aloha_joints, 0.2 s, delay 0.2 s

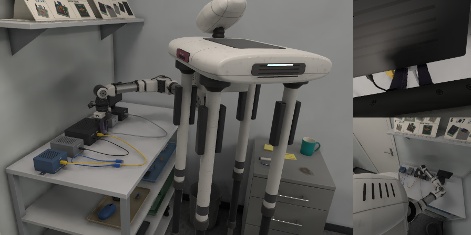R joints -14 89 -91 91 89 -90 47, 521 472 42, -1 -2 -100, 84 -54 1, 19. Torso joints 603. Base. Camera -950 537 686, 89 -29 -36, -30 -95 4
[-0.241, 1.550, -1.597, 1.591, 1.560, -1.566, 0.827, 0.17, 0.603, 0.000, 0.000, 0.000]

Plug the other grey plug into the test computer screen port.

[-0.238, 1.552, -1.596, 1.599, 1.555, -1.562, 0.826, 0.14, 0.604, 0.000, 0.000, 0.000]
